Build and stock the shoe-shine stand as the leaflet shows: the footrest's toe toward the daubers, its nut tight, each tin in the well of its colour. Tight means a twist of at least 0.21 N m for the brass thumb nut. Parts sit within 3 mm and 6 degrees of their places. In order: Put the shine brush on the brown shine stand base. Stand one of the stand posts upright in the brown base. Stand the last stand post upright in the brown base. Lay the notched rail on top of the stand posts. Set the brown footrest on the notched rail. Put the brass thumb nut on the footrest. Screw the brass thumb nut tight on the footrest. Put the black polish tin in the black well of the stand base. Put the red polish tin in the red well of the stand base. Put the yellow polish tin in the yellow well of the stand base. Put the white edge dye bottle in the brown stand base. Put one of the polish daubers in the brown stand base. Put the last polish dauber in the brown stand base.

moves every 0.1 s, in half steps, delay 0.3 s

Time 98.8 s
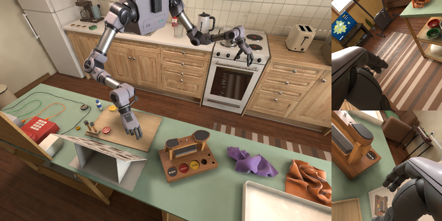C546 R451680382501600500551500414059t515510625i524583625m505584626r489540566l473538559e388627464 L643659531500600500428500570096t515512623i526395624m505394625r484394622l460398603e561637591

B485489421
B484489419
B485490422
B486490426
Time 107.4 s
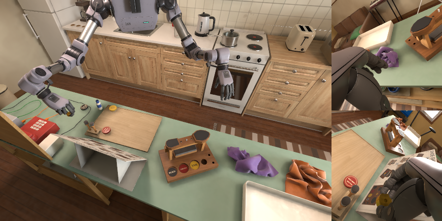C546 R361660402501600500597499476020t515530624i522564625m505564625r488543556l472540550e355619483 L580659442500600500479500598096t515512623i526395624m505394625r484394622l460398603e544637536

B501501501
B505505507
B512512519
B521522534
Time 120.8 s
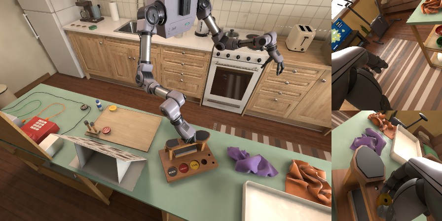C546 R525681372499600501582501442019t514530624i522563625m505563625r488541558l473538553e464641452 L686659504500600500433500574096t515512623i526395624m505394625r484394622l460398603e609637568

R500500500498606501500t505528489r500501499
R501500502500604503500m500485494r500501499l500501499
R503500500500604503500i499485495
R503500500500604503500
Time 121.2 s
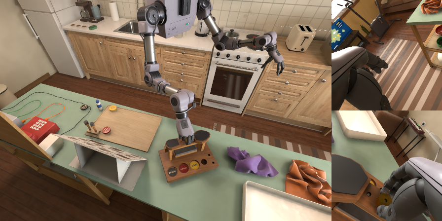C546 R525681372501600501521500402019t514530624i522563625m505563625r488542556l472539551e476647463 L686659504500600500433500574096t515512623i526395624m505394625r484394622l460398603e608637568

R500500500500604503500
R500500500501604502500t503527490
R501500502501604502500
R501500502501604502500
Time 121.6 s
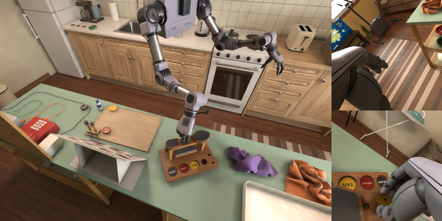C546 R525681372501600500450500413019t515530624i522563625m505563625r488543555l472540551e493645464 L686659504500600500433500574096t515512623i526395624m505394625r484394622l460398603e608637568

R501498502501598502500
R500498503501564502500t504527490i499487496m500486494
R500498503501528502500
Rt504524492i499488496m500488495
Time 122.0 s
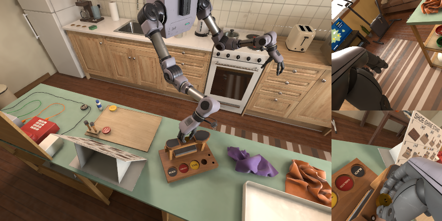C546 R525681372501600500405501468019t514529624i522563625m505563625r488543555l472540551e507634453 L686659504500600500433500574096t515512623i526395624m505394625r484394622l460398603e608637568

Rt503518494i499491497m500490496
R502498499500492500500t502514496i499493498m500493497
R502494499500454500500t500505499i500497499m500497499
R502488499500412500500t499500500i500501500m500501500
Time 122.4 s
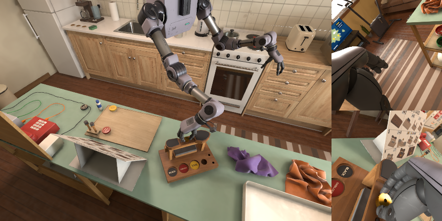C546 R525681372500600500401500488019t515529624i522563625m505563625r488543555l472540551e512626447 L686659504500600500433500574096t515512623i526395624m505394625r484394622l460398603e608637568

R500490503500388500500t499500500
R498492501500382500500m500501500
R498498501500382500500t500499500i500501500
R500500500500384500500t500497500i500502500m500503500
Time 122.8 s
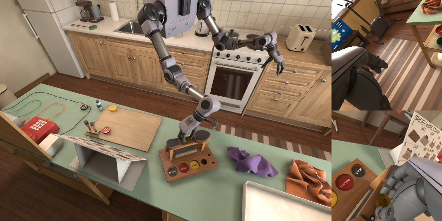C546 R525680372500600501419500441023t515528624i522565625m505565626r488543555l472540551e504638457 L686659504500600500433500574096t515512623i526395624m505394625r484394622l460398603e609637568

R500500500499384498500t500494500i501506500m500507500r500499503l500499502
R500500500499384498500t500494500m500507500r500498506l500499504
R500498500500384497500r500497507l500499504
R499498498500384497500r500499506l500499505
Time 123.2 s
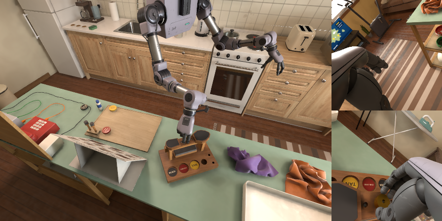C546 R525680372499600501480501402026t515526624i522567625m505567625r488543556l472540551e491646464 L686659504500600500433500574096t515512623i526395624m505394625r484394622l460398603e609637568

R499498498500384497500r500500504l500499504
R498500501500384497500r500500503l500499504
R500498500502382496500
R499498498503386498500
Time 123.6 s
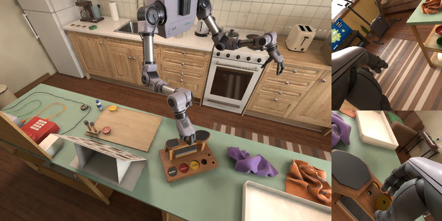C546 R525680372498600500558501418037t515521624i523572626m505573626r489540564l473538557e472646461 L686659504500600500433500574096t515512623i526395624m505394625r484394622l460398603e609637568

R499504496503382498500
R500510497503392498500
R502508499502428496500
R501502502502470499500
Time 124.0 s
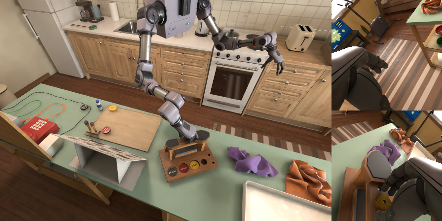C546 R525680372498600499599502487037t515521624i523572626m505573626r489540566l473538559e465637447 L686659504500600500433500574096t515512623i526395624m505394625r484394622l460398603e609637568

hold
hold
Rt500502500i500498500m500498500
Rt500505500i499494500m500494500
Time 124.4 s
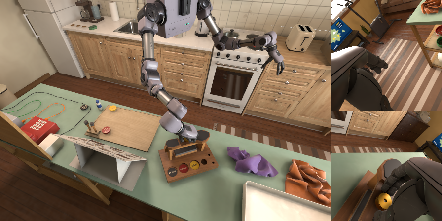C546 R525681372500600500595501530037t515521624i523572626m505573626r489540566l473538560e475629437 L686659504500600500433500574096t515512623i526395624m505394625r484394622l460398603e608637568

Rt500508500i499491500m500491500
Rt500510500i499494500m500494500
Rt500504500i500495500m500494500
Rt501506498i500495498m500496498
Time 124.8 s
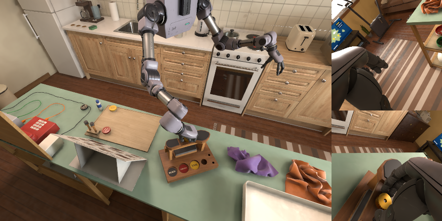C546 R525681372499600500595501530027t515526624i522566626m505567626r489540566l473538560e475629437 L686659504500600500433500574096t515512623i526395624m505394625r484394622l460398603e609637568

Rt502521492i499487495m500490495r500500498l500500498
R500500500t504532487i499483494m500486493r500500497
R500498500500508500500t503527490i499486495m500489495r500500497l500500497
R500498500500542500500t503527490i499485495m500487495r500500497
R500500500500578500500r500500497l500500498
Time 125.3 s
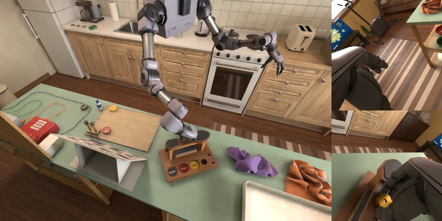C546 R525682372499600500596501530020t515528624i522563625m505563625r489540565l473538559e475629437 L686659504500600500433500574096t515512623i526395624m505394625r484394622l460398603e609637568

R500500500500600500500t504528489i499484494m500487494r500500497l500500498
R500500500499602498500t505530487i499483494m500486493r500500497l500500498
R501500502497602500500t505532486i499482493m500484492r500501497l500501498
R501498502497604500500t506533486m500484493l500501498
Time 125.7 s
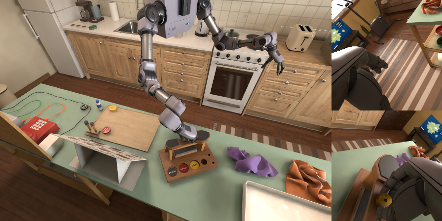C546 R525682372499600501600501493019t514529624i522563625m505563625r489540561l473538556e466636445 L686659504500600500433500574096t515512623i526395624m505394625r484394622l460398603e609637568

R503498500497606500500r500501498l500501498
R502500499498604501500t506532487r500501499l500501498
R502500499498602501500t505530488i499483494m500486494r500501499
R503498500498604501500t505529489r500501499l500501499
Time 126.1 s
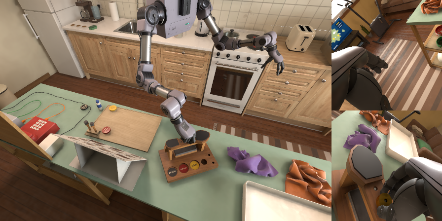C546 R525682372500600501569501428019t514530624i522563625m505563625r488541557l473539553e468645459 L686659504500600500433500574096t515512623i526395624m505394625r484394622l460398603e609637568

R501500502500604503500t504528489i499484495m500487494r500501499
R503500500500604503500t504527490
R502500499500604503500t504526490i499485495m500488495
R501500502500604503500t504525491
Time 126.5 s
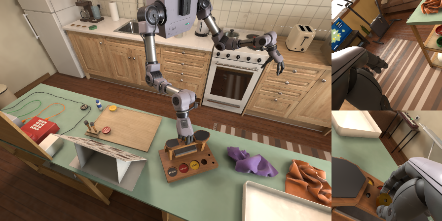C546 R525682372501600501503501400019t514530624i522563625m505563625r488542556l472540551e484647465 L686659504500600500433500574096t515512623i526395624m505394625r484394622l460398603e608637568

R501500502500602503500t504524491m500489495
R501500502501604502500i499486495
R501500502501604502500
R501498502501596502500t504525491i499485495m500488495
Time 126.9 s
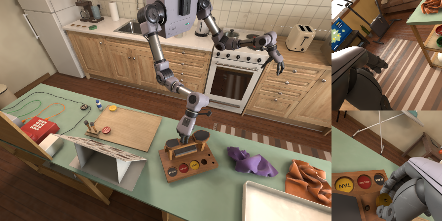C546 R525682372500600500435500424019t515530624i522563625m505563625r488543556l472540551e501640460 L686659504500600500433500574096t515512623i526395624m505394625r484394622l460398603e608637568

R501498502501562502500t504526491i499484495
Rt504527490m500487495
Rt504524491i499486495m500489495
Rt503518494i499489496m500492496
